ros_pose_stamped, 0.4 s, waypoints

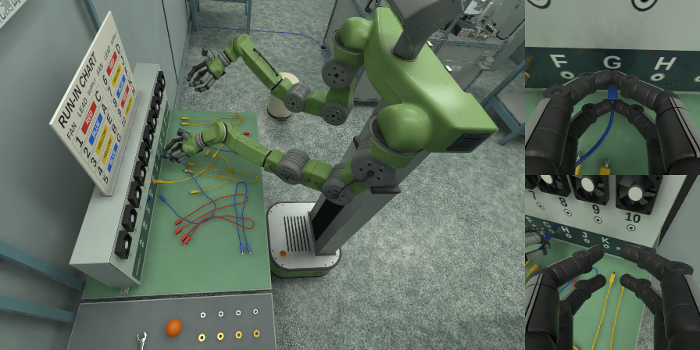R 619 -351 219, 78 28 -56, 34 -94 0, 15, tips 18 -16 146, 18 16 146, -18 16 146, -18 -16 146. L 715 -95 69, 86 1 -52, 0 -100 0, 0, tips 18 3 145, 18 -6 145, -18 -7 146, -18 8 146. Base. Camera 473 593 941, -13 -55 -82, -99 7 11
right_pose: {position: {x: 0.6194, y: -0.3510, z: 0.2187}, orientation: {x: -0.870, y: -0.154, z: -0.461, w: 0.081}}
right_gripper: {position: 0.0154}
right_thumb: {thumb_x: 0.0184, thumb_y: -0.0157, thumb_z: 0.1463}
right_index: {index_x: 0.0184, index_y: 0.0157, index_z: 0.1464}
right_middle: {middle_x: -0.0184, middle_y: 0.0160, middle_z: 0.1463}
right_ring: {ring_x: -0.0184, ring_y: -0.0157, ring_z: 0.1465}
left_pose: {position: {x: 0.7150, y: -0.0955, z: 0.0691}, orientation: {x: -0.870, y: 0.000, z: -0.492, w: 0.003}}
left_gripper: {position: 0.0000}
left_thumb: {thumb_x: 0.0184, thumb_y: 0.0026, thumb_z: 0.1450}
left_index: {index_x: 0.0184, index_y: -0.0063, index_z: 0.1455}
left_middle: {middle_x: -0.0184, middle_y: -0.0071, middle_z: 0.1459}
left_ring: {ring_x: -0.0184, ring_y: 0.0084, ring_z: 0.1460}
base: {forward: 0.0000, left: 0.0000, turn_left: 0.000}

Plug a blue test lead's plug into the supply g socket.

right_pose: {position: {x: 0.6183, y: -0.3507, z: 0.2196}, orientation: {x: -0.870, y: -0.154, z: -0.462, w: 0.081}}
right_gripper: {position: 0.0157}
right_thumb: {thumb_x: 0.0184, thumb_y: -0.0164, thumb_z: 0.1463}
right_index: {index_x: 0.0184, index_y: 0.0156, index_z: 0.1465}
right_middle: {middle_x: -0.0184, middle_y: 0.0161, middle_z: 0.1463}
right_ring: {ring_x: -0.0184, ring_y: -0.0161, ring_z: 0.1465}
left_pose: {position: {x: 0.7279, y: -0.0948, z: 0.0702}, orientation: {x: -0.870, y: 0.000, z: -0.493, w: 0.002}}
left_thumb: {thumb_x: 0.0184, thumb_y: -0.0266, thumb_z: 0.1235}
left_index: {index_x: 0.0184, index_y: 0.0358, index_z: 0.1110}
left_middle: {middle_x: -0.0184, middle_y: 0.0367, middle_z: 0.1100}
left_ring: {ring_x: -0.0184, ring_y: -0.0361, ring_z: 0.1102}
base: {forward: -0.0002, left: 0.0000, turn_left: 0.000}
